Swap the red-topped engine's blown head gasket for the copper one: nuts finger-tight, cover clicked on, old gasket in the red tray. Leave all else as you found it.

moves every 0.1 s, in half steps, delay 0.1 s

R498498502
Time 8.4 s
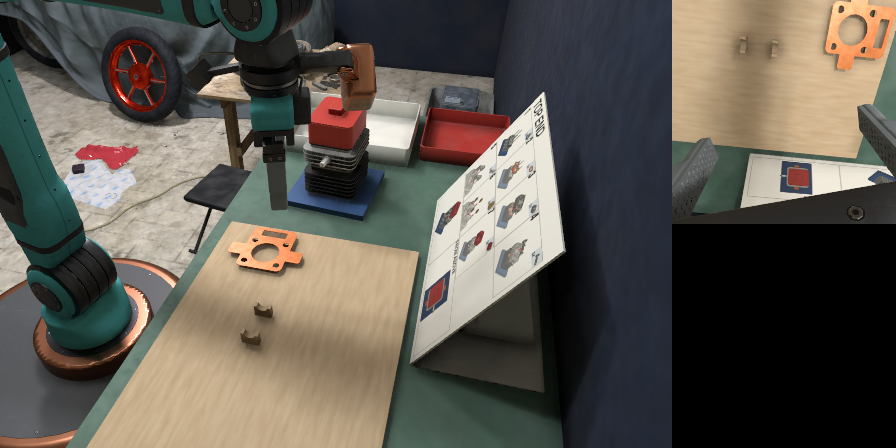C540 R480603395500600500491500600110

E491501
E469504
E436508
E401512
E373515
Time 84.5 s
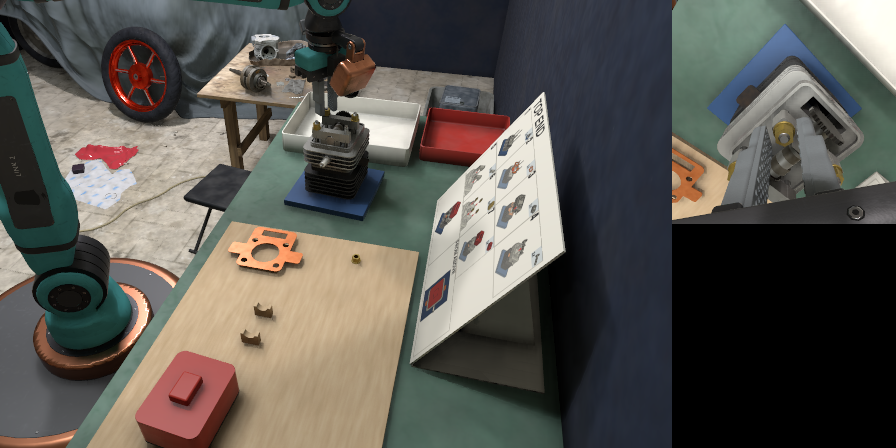C540 R495627490500600500584500555021

R498498499500642500500
R498498500500632500500
R498498500500610500500
R498498500500572500500
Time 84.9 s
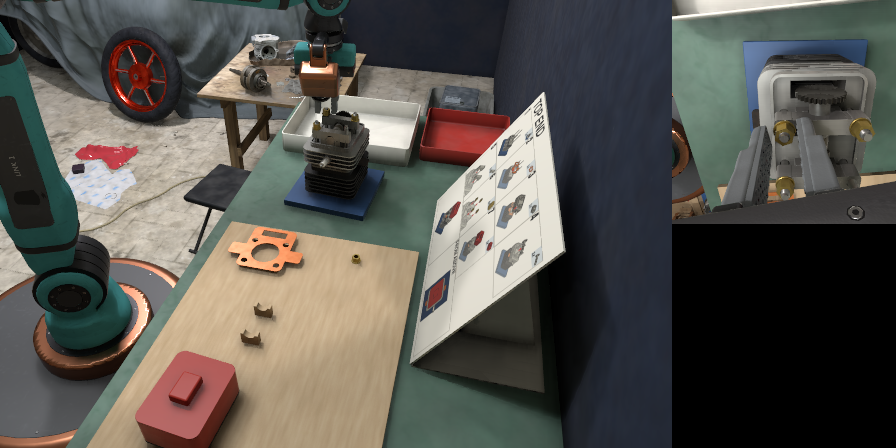C540 R495627489501600500598500479021

R497496499500536500485
hold
hold
R497498499
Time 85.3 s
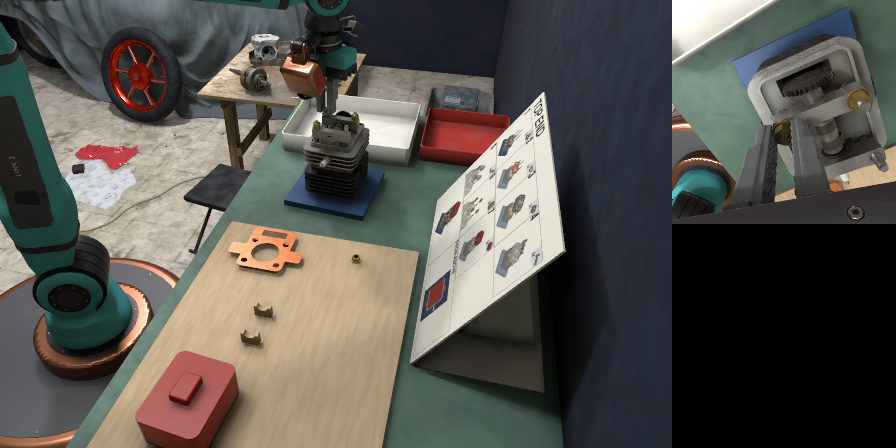C540 R495627489501600500586499449013

R497498499500482500500
R497498499500440500500
R497498499500398500500
R497498499498370501500
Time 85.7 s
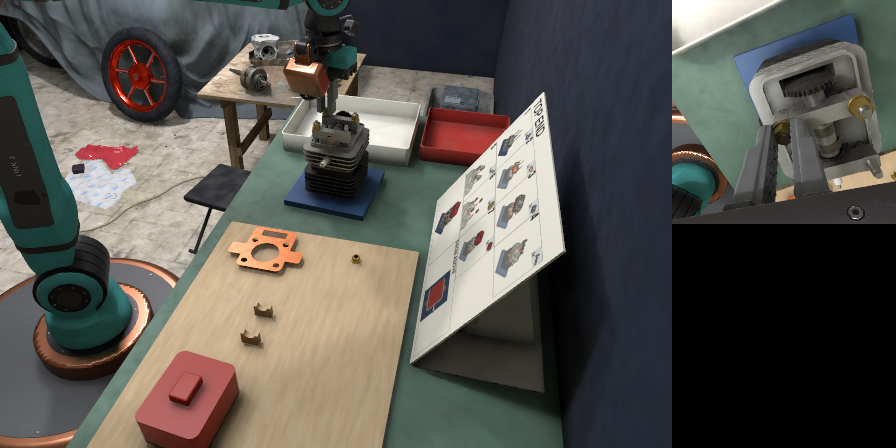C540 R495627490501600500593499464012

R498498499498358501500
R498498500500354500500
R498498500500354500500
R498498499500354500500
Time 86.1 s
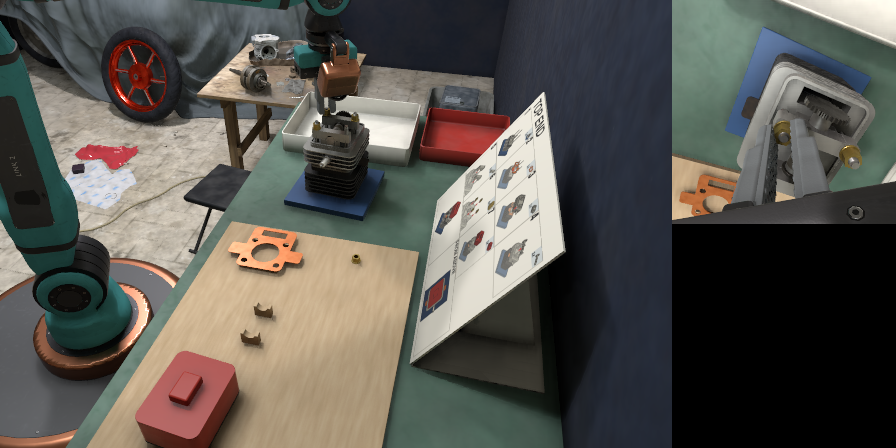C540 R495627489500600500592500540012

R498498499500354500500
R498498499500354500500
R497498500500354500500
R497498499500354500500
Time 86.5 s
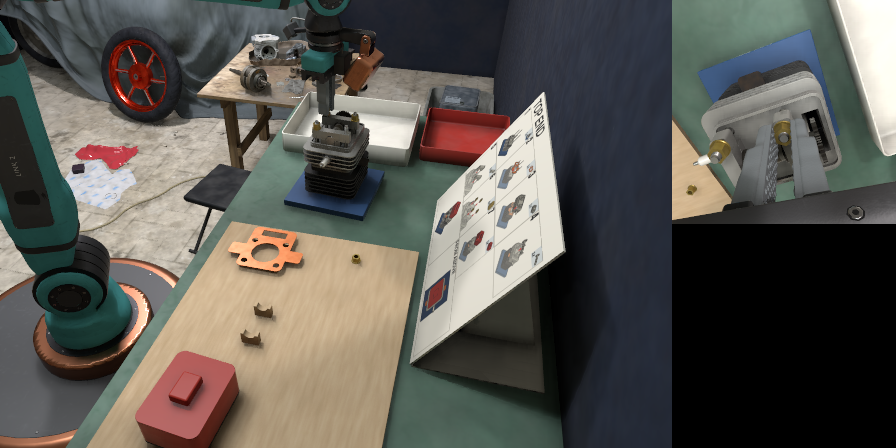C540 R495627489500600500534500594012

R498498500500354500500
R498498500500354500500
R498498500500354500500
R498498499500354500500
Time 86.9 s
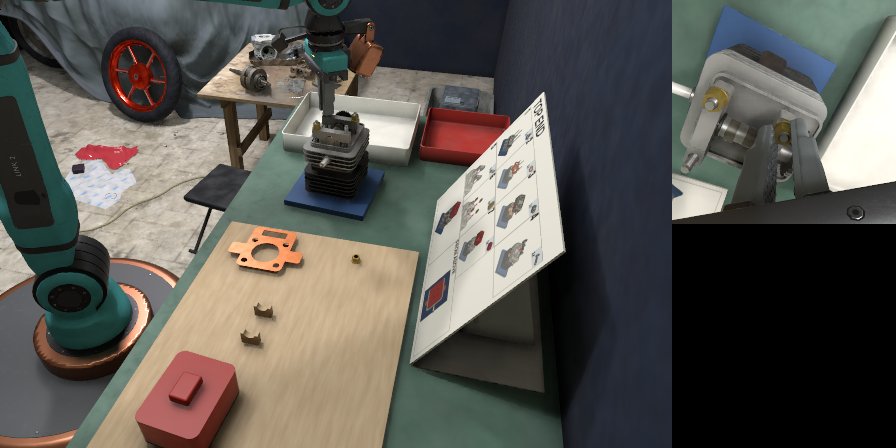C540 R495627489500600500456500590012

R498498499500354500500
R497498500500354500500
R497498499500352500500
R497498499500352500500
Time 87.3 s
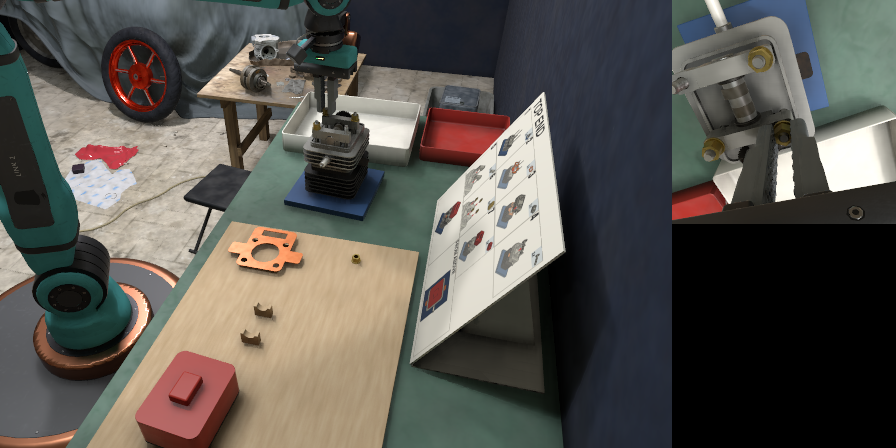C540 R495626489500600500404500529012

R498498500500354500500
R498498500500354500500
R498498500498354502500
R498498499499354502500
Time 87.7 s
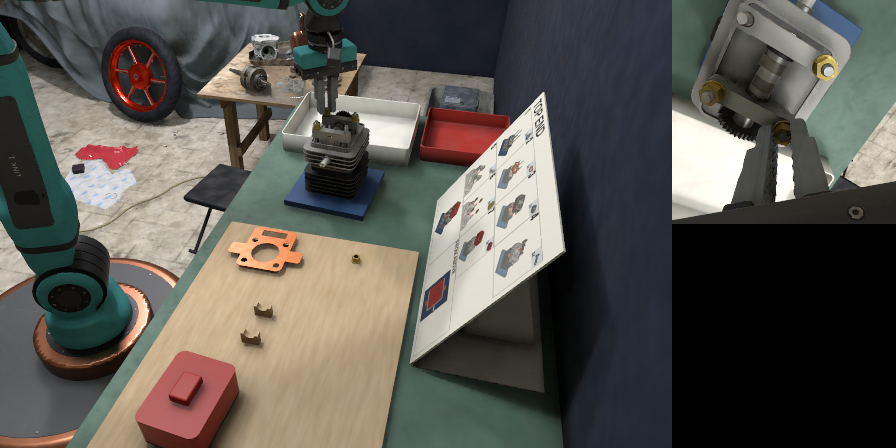C540 R495626489501600500413501450012

R498498499499356502500
R497498500500366500500
R497498499500384500500
R497498499500422500500
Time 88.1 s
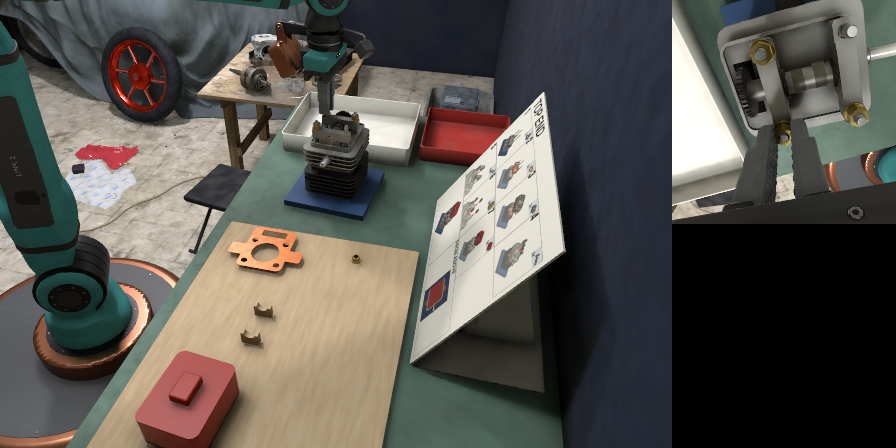C540 R495626489500600500474500404012

R498498500500458500500
hold
hold
hold
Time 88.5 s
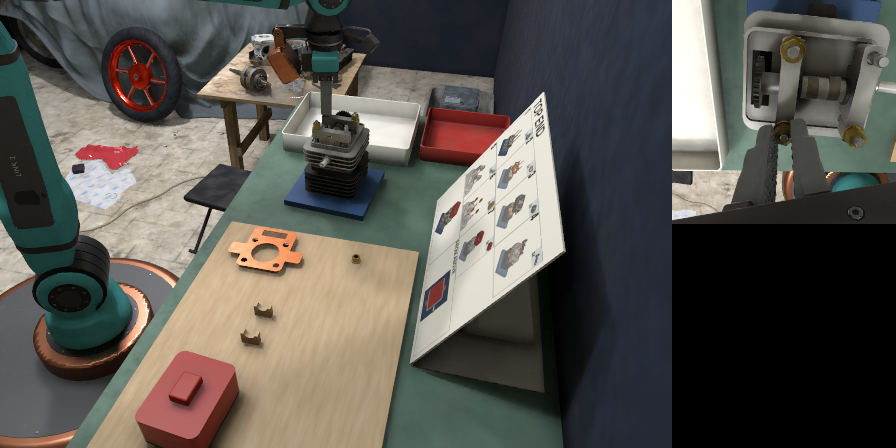C540 R495626489500600500499500400012

R498498500500500500514
R498498500500500500509
hold
hold
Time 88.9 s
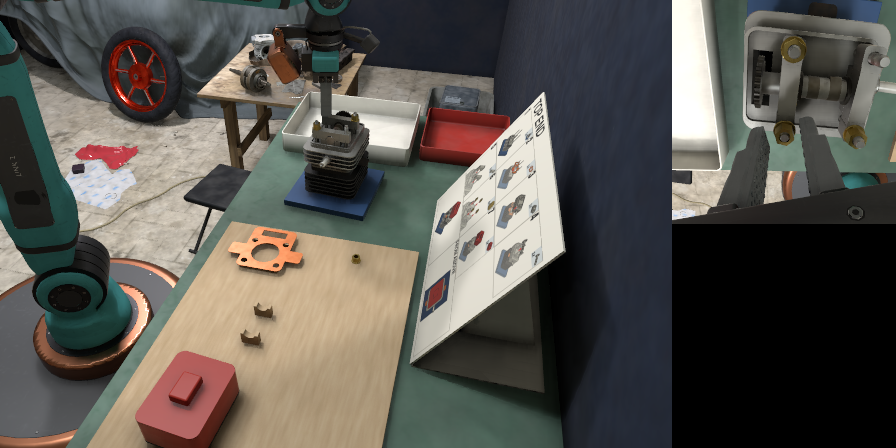C540 R495626490500600500499500400021

hold
R498496498500528500500
R498496498500572500500
R498498498500612500500
R498498500500636500500
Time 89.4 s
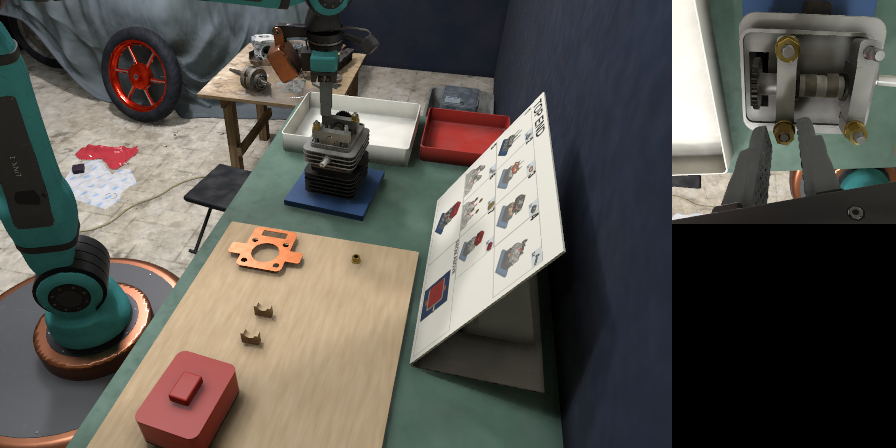C540 R495626490500600500487500401021

R498498501500644500500
R497498499500646500500
R499498498500646500500
R498498499501646498500
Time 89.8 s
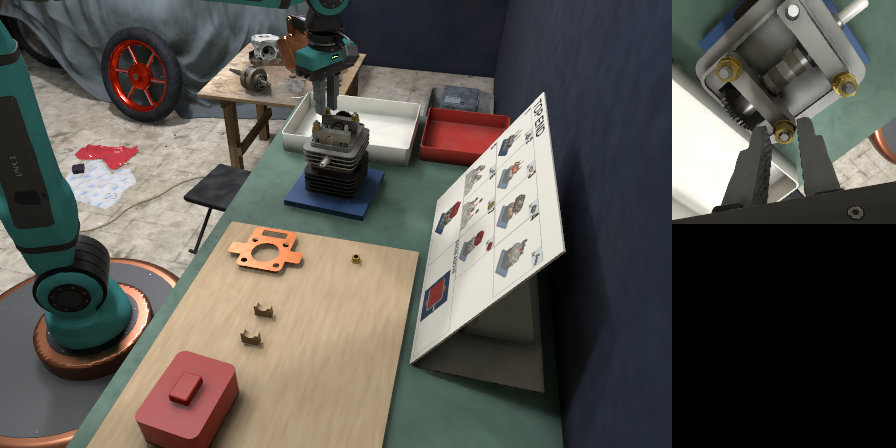C540 R495626490500600500416500446021

R498498499501646498500
R498498499501646498500
R498498500500646500500
R498498498500646500500
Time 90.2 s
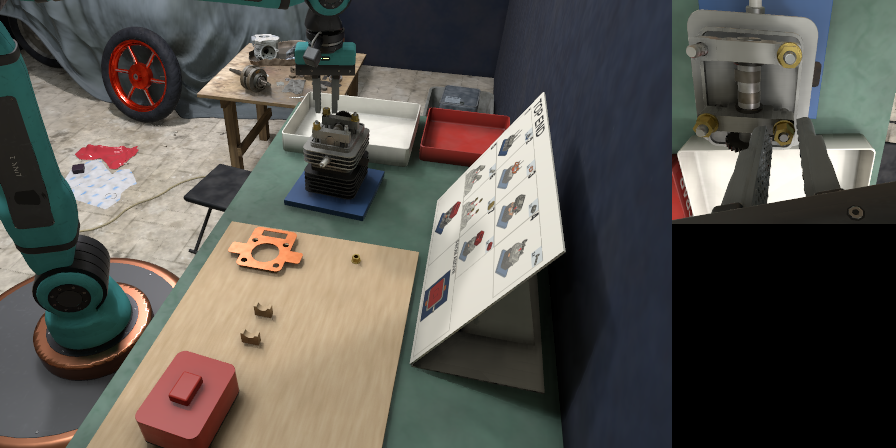C540 R495626490500600500401500514021

R497498499500646500500
R497496499500646500500
R497496500500646500500
R498498499500646500500
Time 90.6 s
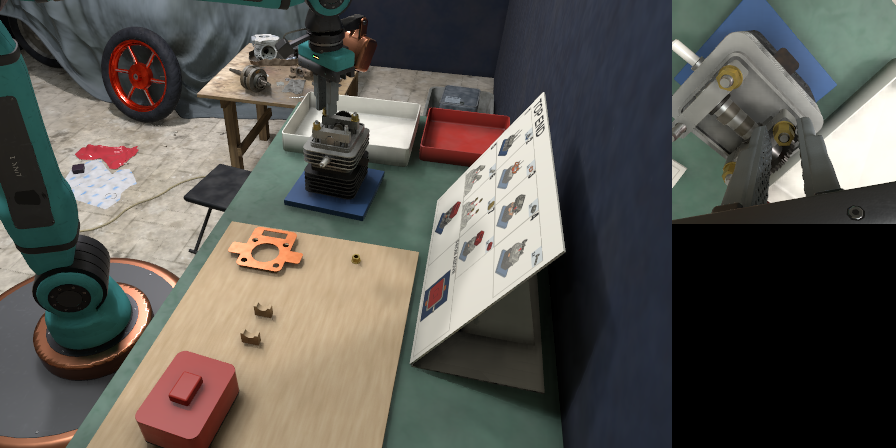C540 R495626490500600500451500587021

R498498499498646499500
R498498500498646498500
R498498500500646498500
R498498500500646498500
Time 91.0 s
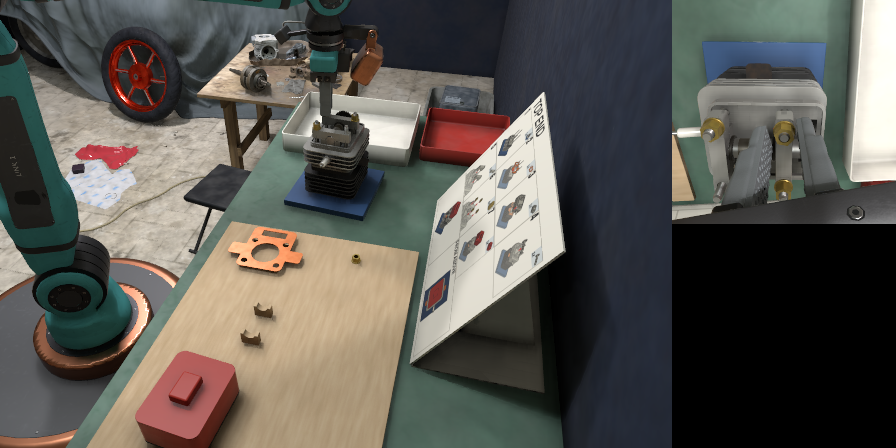C540 R495626490500600500530500596021

R499498498500646500500
R499498498500646500500
R499498499500646500500
R497498501500646500500
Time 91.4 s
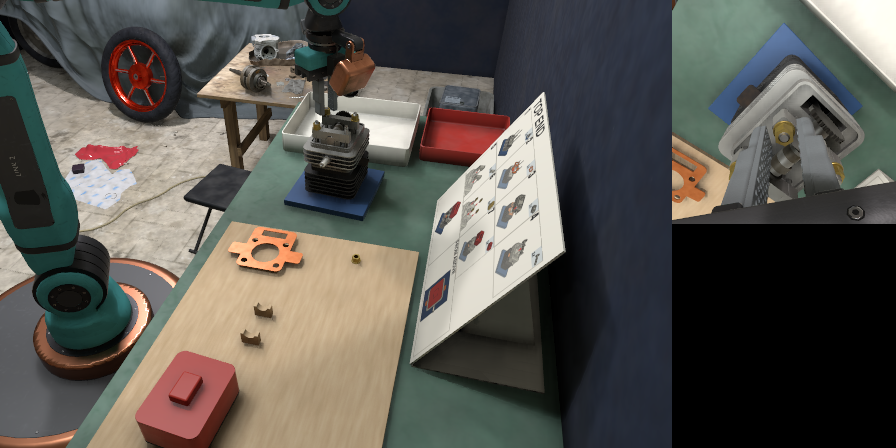C540 R495626489500600500590500544021

R498498499500642500500
R498498500500632500500
R498498500500606500500
R498496500500566500500
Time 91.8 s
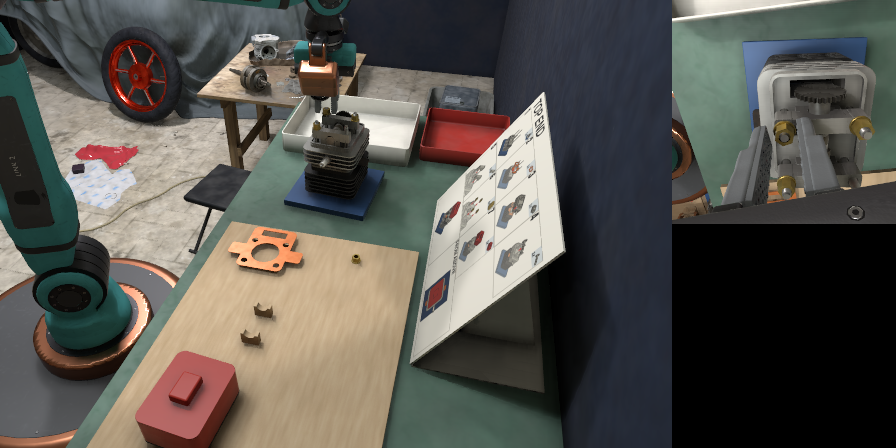C540 R495626489500600500597500477021

R497496499500532500485
R499498498
R499498498
hold
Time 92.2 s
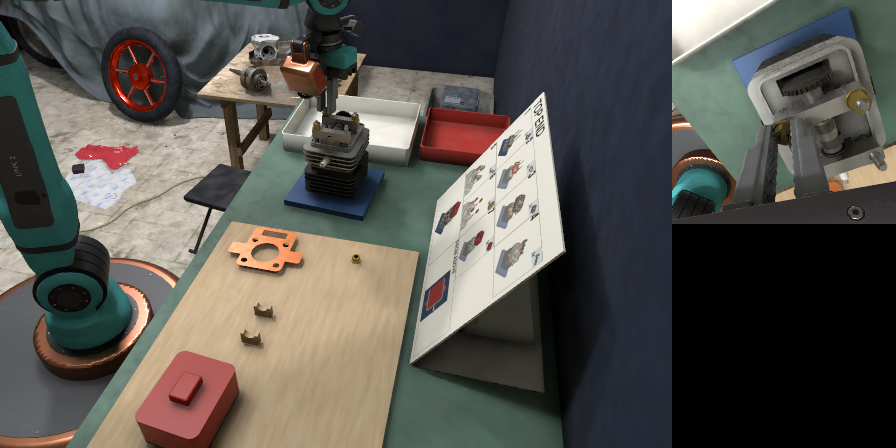C540 R495626490500600500586500449013

R497498499500478500500
R497498499500436500500
R497498499500394500500
R497498499500366500500
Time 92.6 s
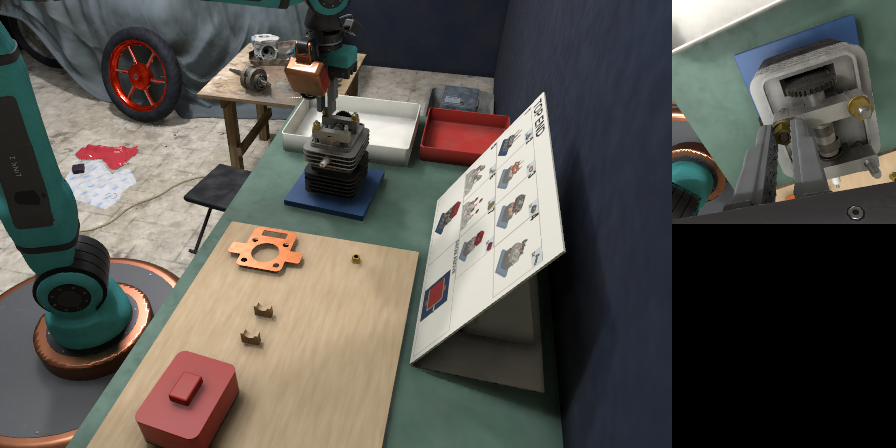C540 R495626490500600500597500474012

R498498499500356500500
R498498500500354500500
R498498500500354500500
R498498499500352500500
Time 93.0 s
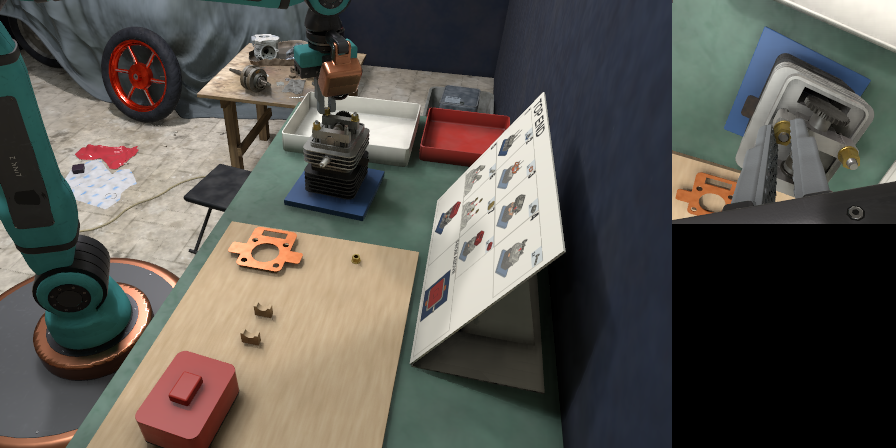C540 R495626490500600500591500542012

R498498499500352500500
R499498499500352500500
R497498500500352500500
R497498499500352500500
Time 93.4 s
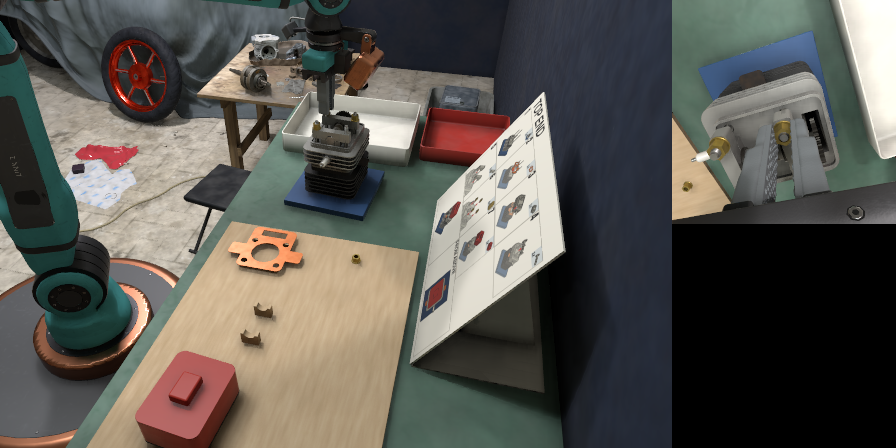C540 R495626489500600500531500595012

R498498500500352500500
R498498500500352500500
R498498500500352500500
R498498499500352500500
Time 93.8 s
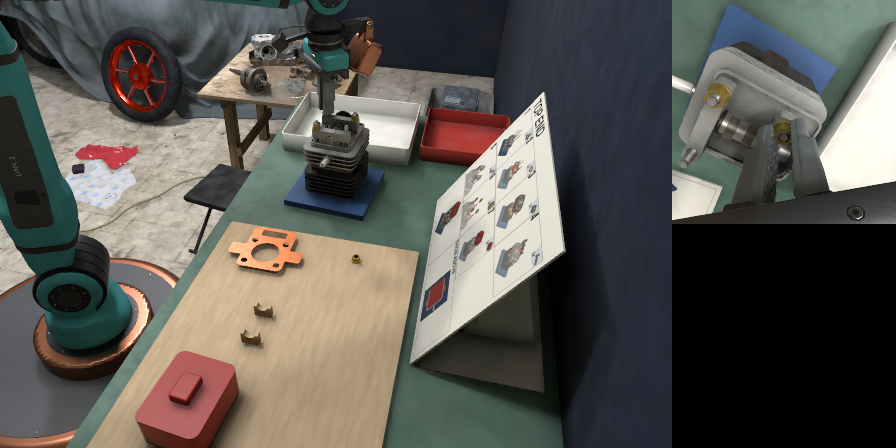C540 R495626489500600500442501582012

R498498499500352500500
R497498500500354500500
R497498499500354500500
R498498501501352502500
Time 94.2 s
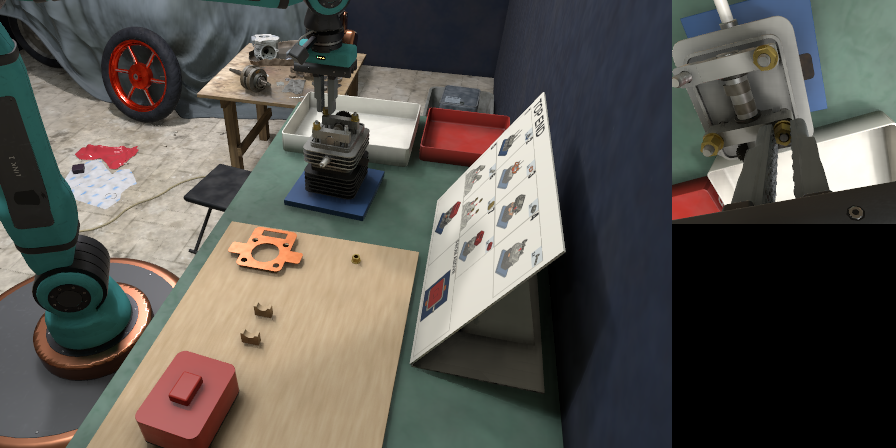C540 R495626489501600500403501524012

R498498500500358502500
R498498500500370502500
R498496499500398500500
R498494499500438500500
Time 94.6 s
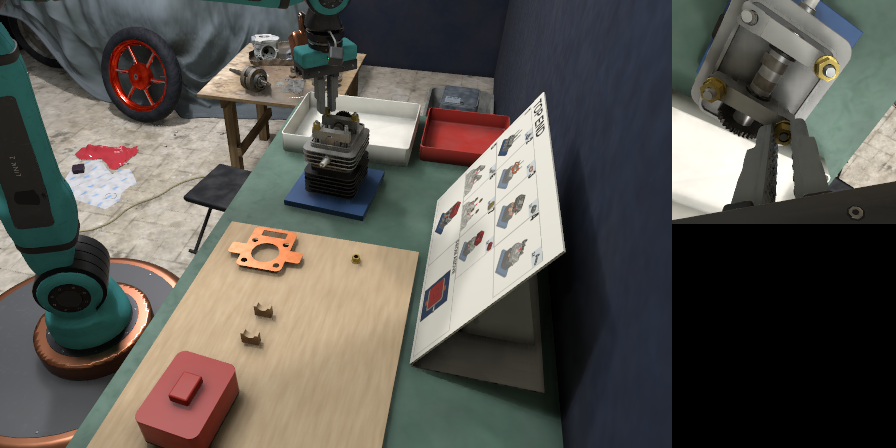C540 R495626490500600500417500444012

R498492499
R498492499
hold
hold
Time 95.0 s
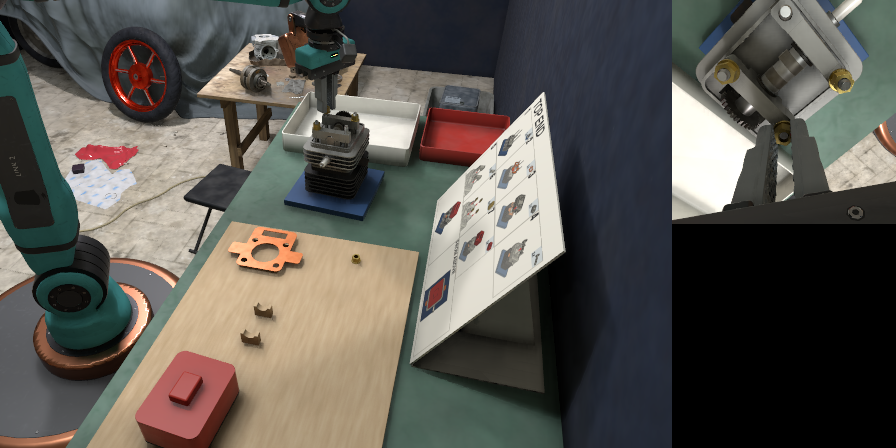C540 R495625490500600500425500434012

hold
R497480500
R497462497500504500500
R499440486500518500500
R502432464500534500500
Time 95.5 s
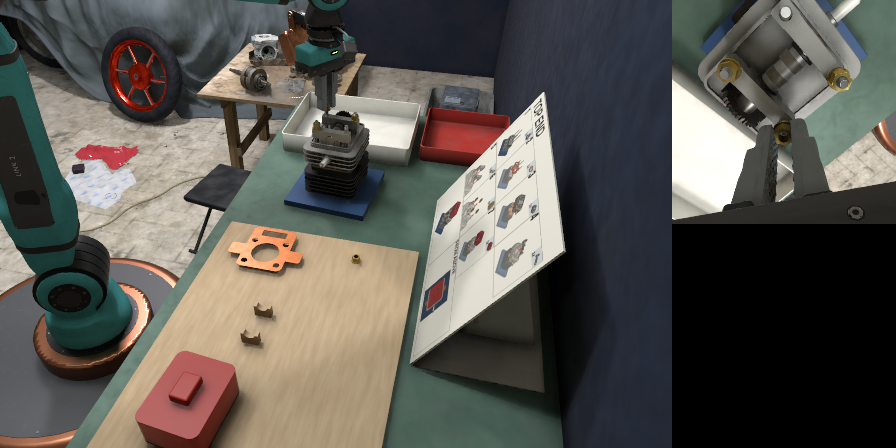C540 R495623490500600500425500434012

R508450428500558500500
R512478394500576500500
R515518365500600500500
R518544351498616499500
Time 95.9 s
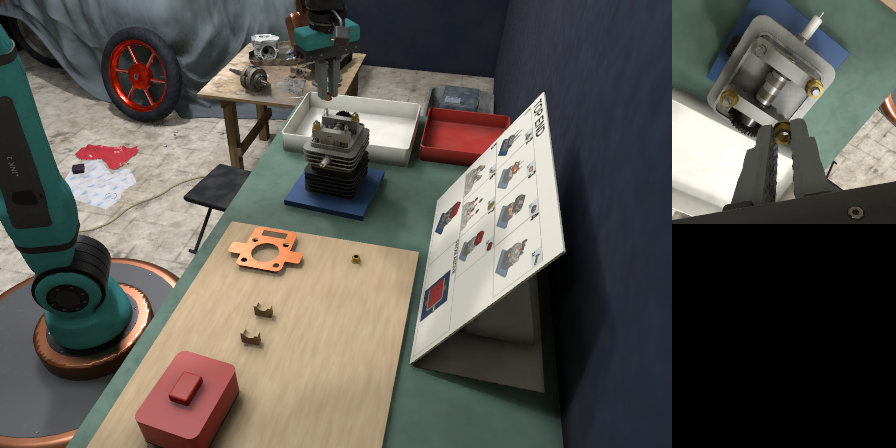C540 R496615481500600501410500456012

R516562349498630499500
R517570353498634500500
R516572357498636500500
R516574357498636500500
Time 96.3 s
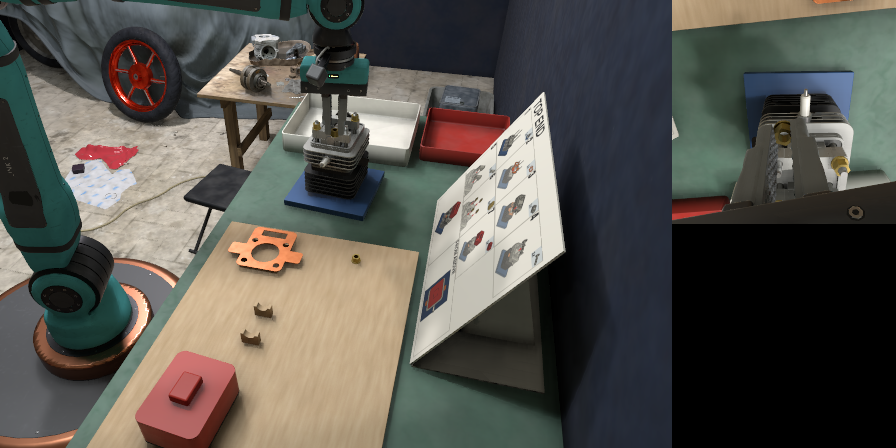C540 R500625455500600501405499531012

R515576358497636499500
R516580359497636499500
R516590360497634500500
R516602363497630501500
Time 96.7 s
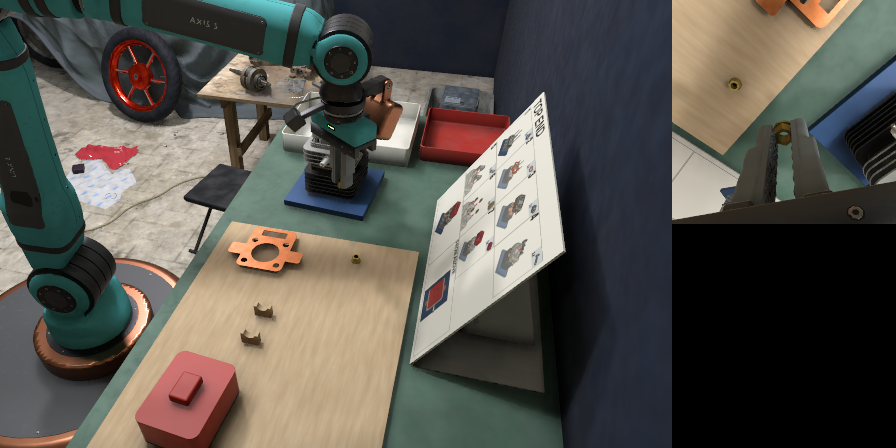C540 R502636435500600501444499583012

R511612383498614499500
R509614408498594500500
R506600442498566498500
R502580470498542500500
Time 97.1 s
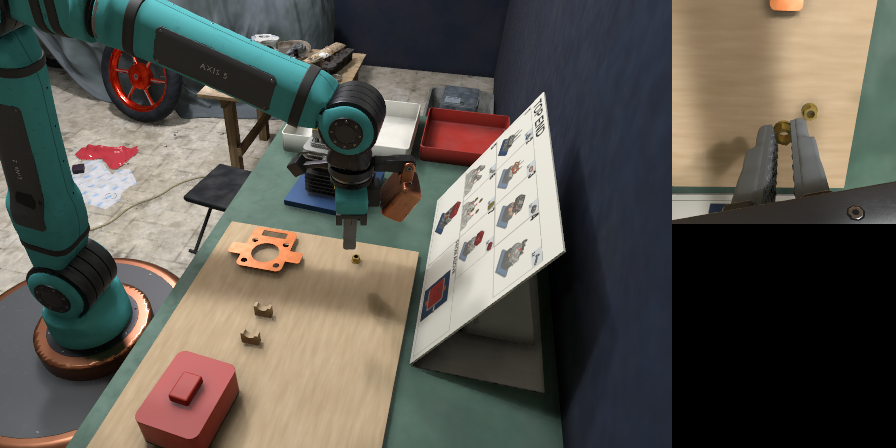C540 R505653415500600501507499600012

R500556488498522498500
R498538498
R498522500
hold
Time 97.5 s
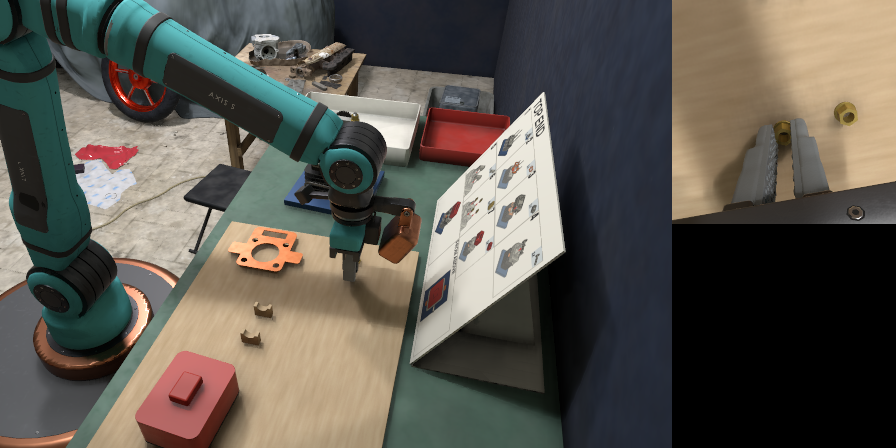C540 R505664411500600500525500597012

hold
hold
R499500502500500500514
hold
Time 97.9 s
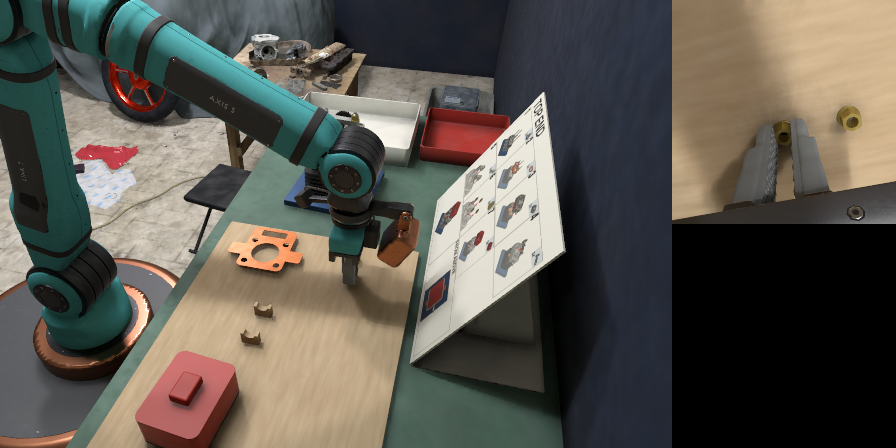C540 R505665411500600500525500597012

hold
R498496501
R498486501
R498468501
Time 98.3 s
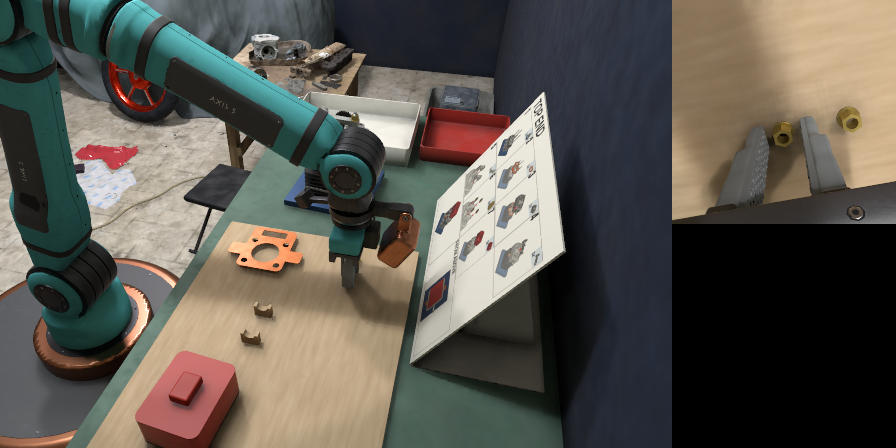C540 R505665411500600500526500597026

R499442502500510500500
R496412509500528500500
R493386527500554500500
R487366552500582500500
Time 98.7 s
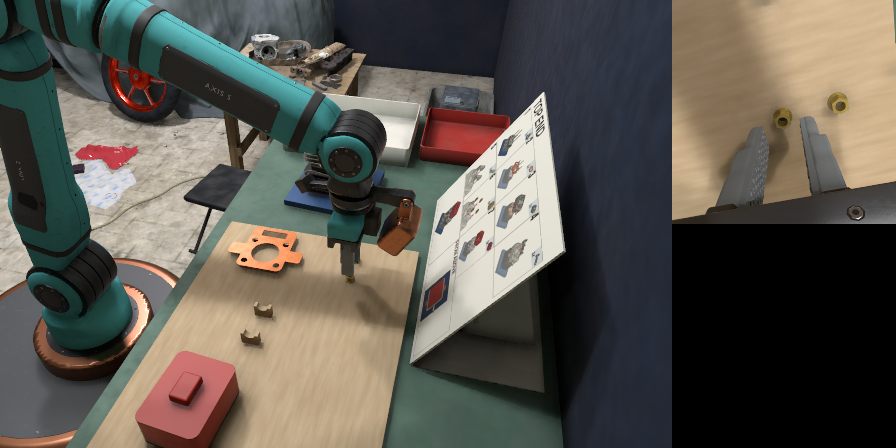C540 R505656411500600500533500594026

R480364579500604500500
R476378602500618500500
R471398615500622500500
R471420624501624501500
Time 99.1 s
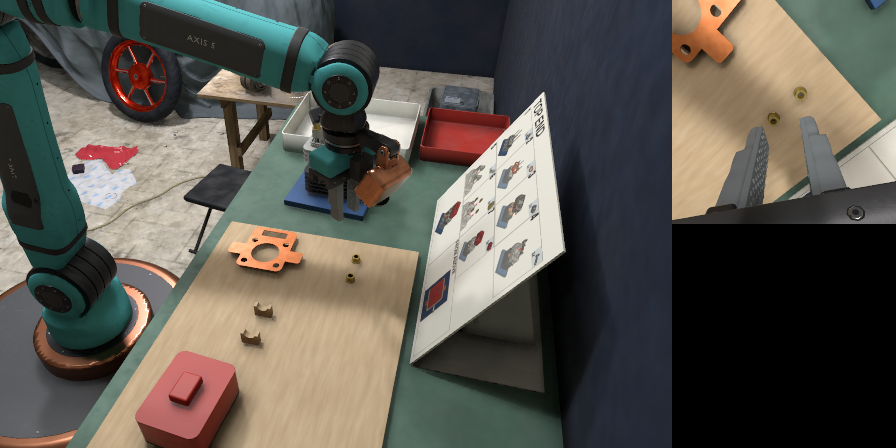C540 R502634426501600500583500555026

R470432629502622501500
R468442632502620501500
R467448634502618500500
R465454640502618500500
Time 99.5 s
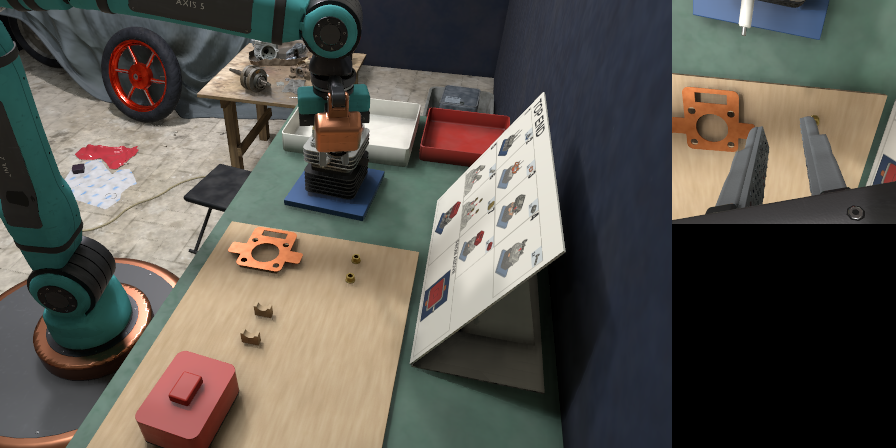C540 R498625444500600499600500499026

R465456646502616500500
R466470639502604499500
R470488625503586501500
R478510592503560501500
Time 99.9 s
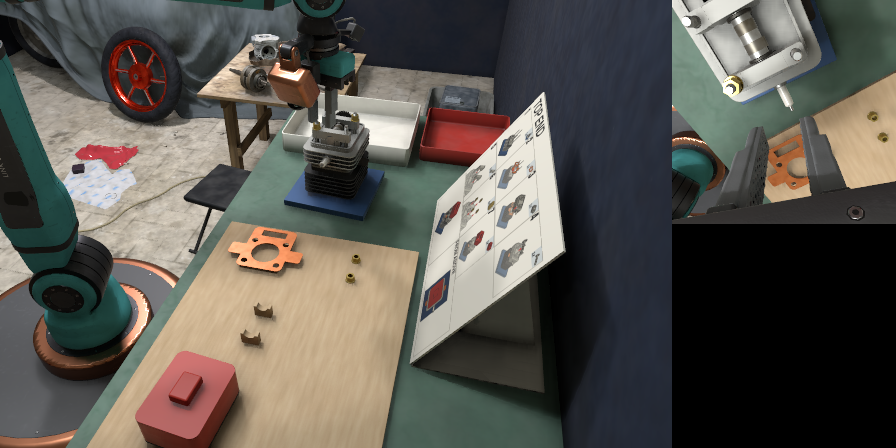C540 R492619469501600499577499437026

R486528558501540502500
R493530530
R495522512501510501500
hold
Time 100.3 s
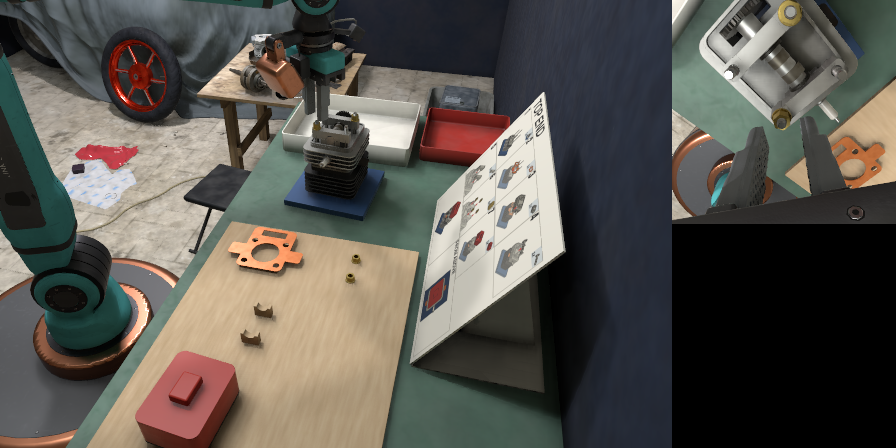C540 R490622476500600499565499424026

hold
hold
R498508499500496500500
R498518499500494500500
R498524499
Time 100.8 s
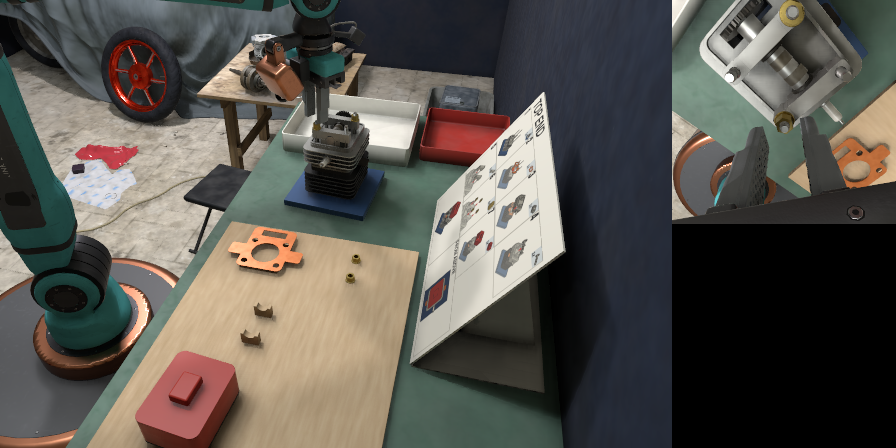C540 R490623476500600500565500424026

R497520500
R497512500
R499504501501498499480
hold
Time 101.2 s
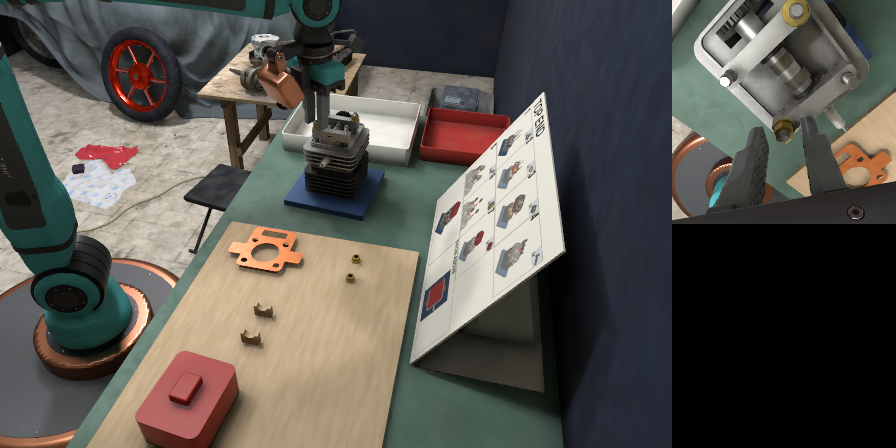C540 R490627476500600500567500425026

hold
R497498500500500500500
R497498500500492500500
R497498500500454500500
R497498500500410500500
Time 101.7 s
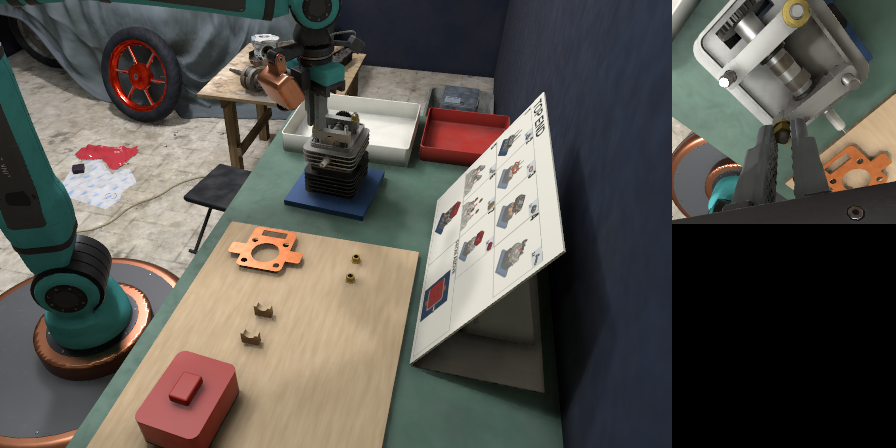C540 R490627476500600500567500426012

R497498500500374500500
R498498501500358500500
R498498501500354500500
R498498501500352500500
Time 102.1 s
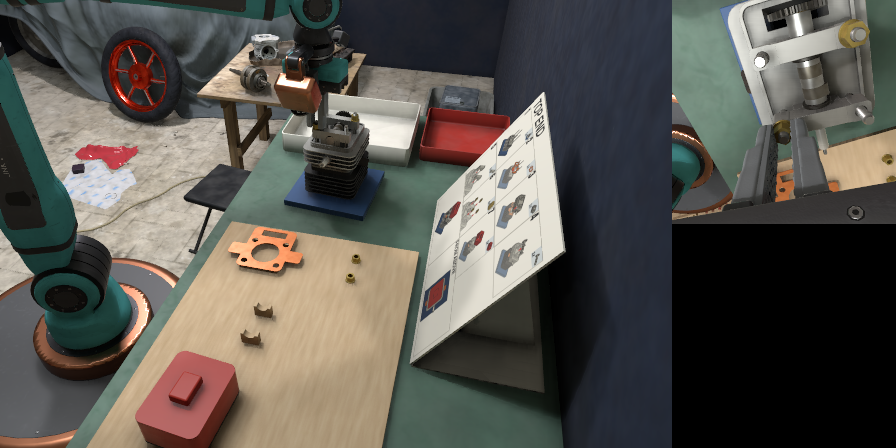C540 R490627476500600500596500474012

R498498500500352498500
R498498500500352498500
R497498501500352500500
R497498501500352500500
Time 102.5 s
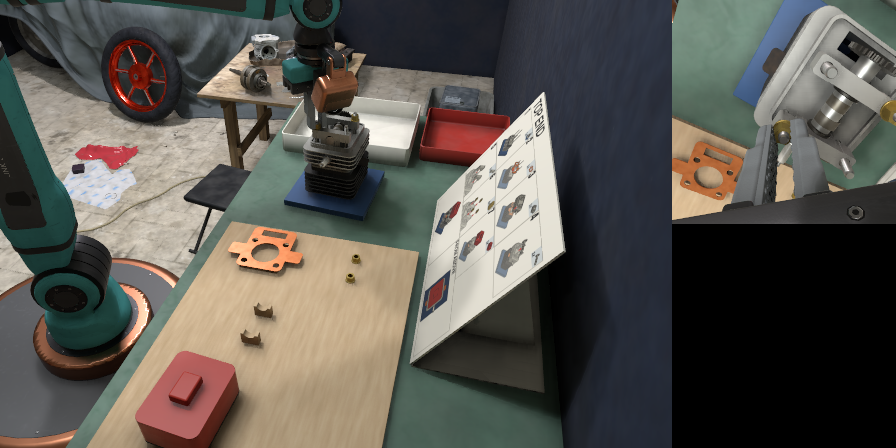C540 R490627476500600500585500552012

R497498500500352500500
R497498500500352500500
R496498500500352500500
R496498501500352500500
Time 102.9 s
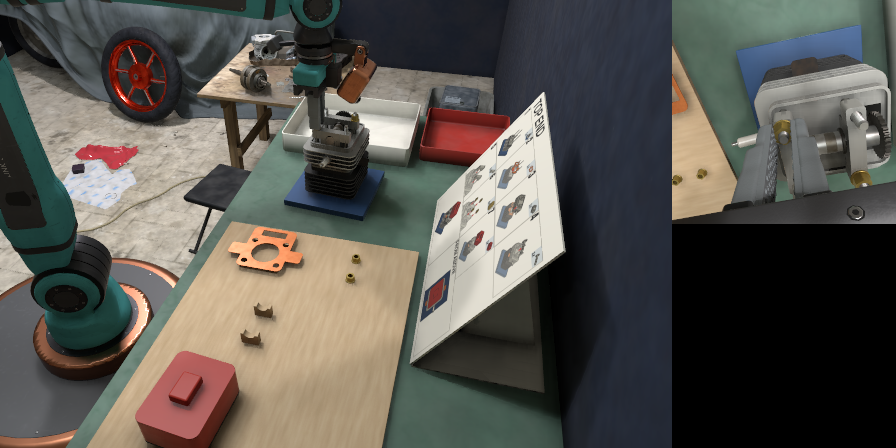C540 R490627476500600500520500598012

R496498500500352500500
R496498499500352500500
R496498498500352500500
R497498500499352502500
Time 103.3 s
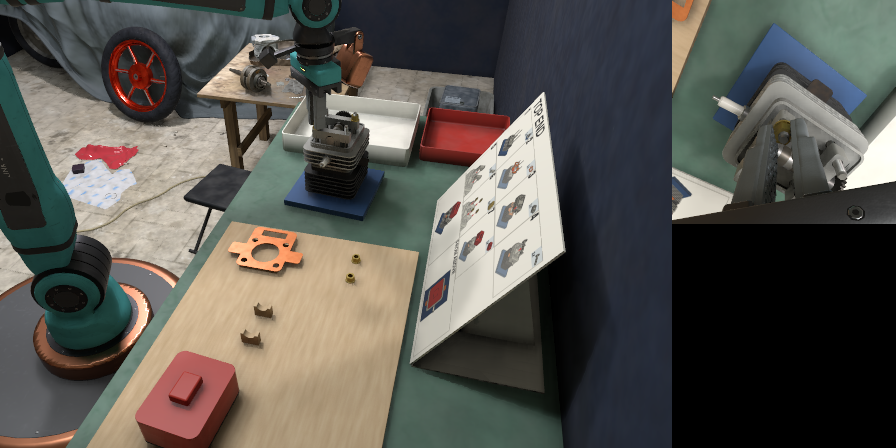C540 R490627476501600500442501581012

R497498500499352501500
R497498499498352501500
R497498499501354502500
R498498498500354502500
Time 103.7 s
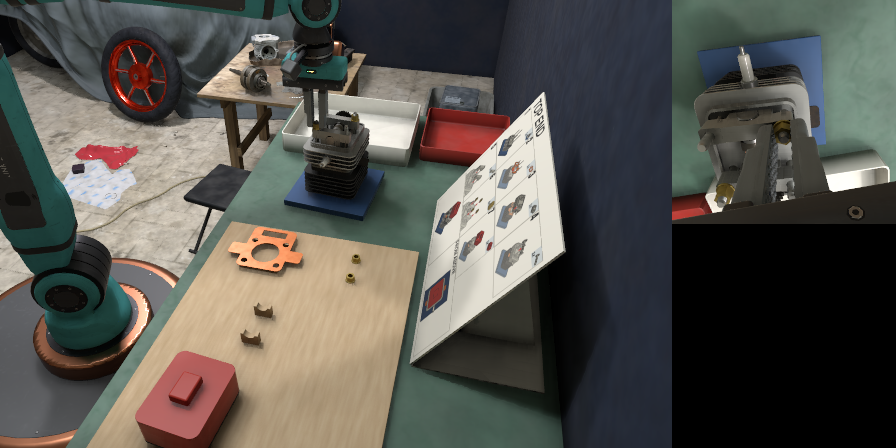C540 R490627476501600500401501513012

R498498500500354502500
R498498499500352500500
R498498499498352499500
R498498499498362499500
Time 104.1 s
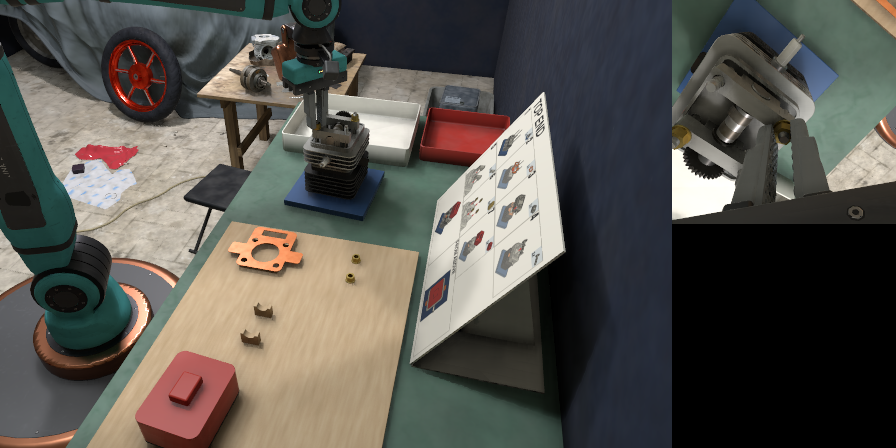C540 R490627476500600500430501429012

R497498500497376500500
R497498499498412501500
R497498499498450501500
hold
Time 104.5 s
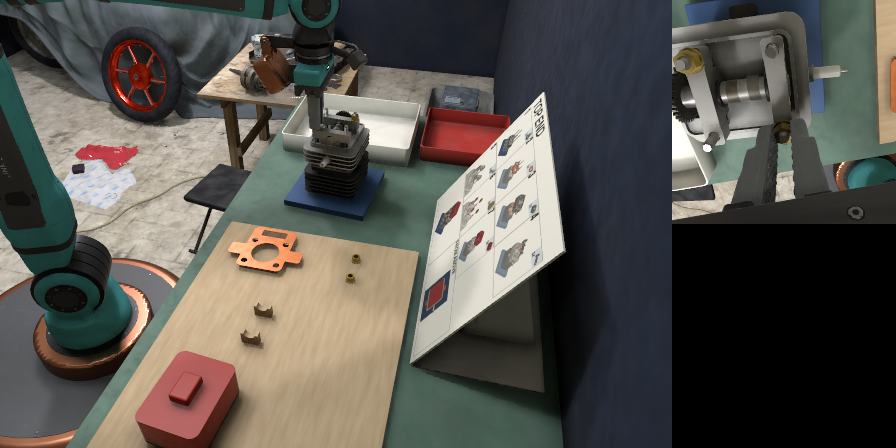C540 R490627476500600500482500402012

R498498500500494500500
hold
hold
hold
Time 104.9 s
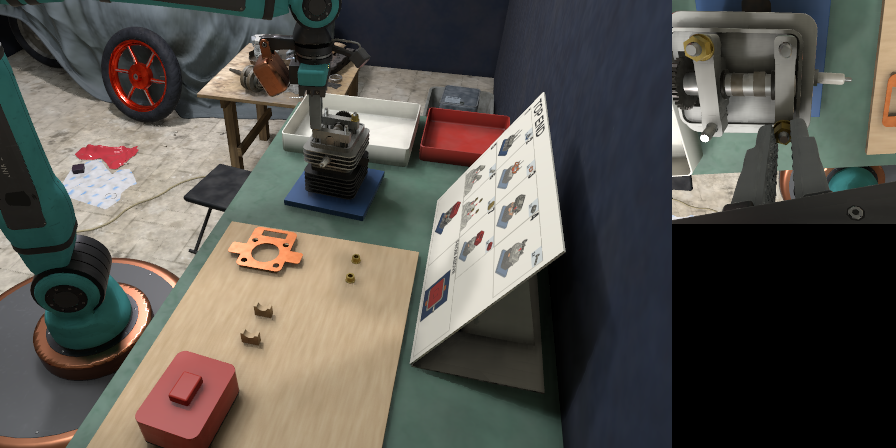C540 R490627476500600500491500400012

R498498500500500500515
R498498500500500500509
hold
hold
R498498498500518500500
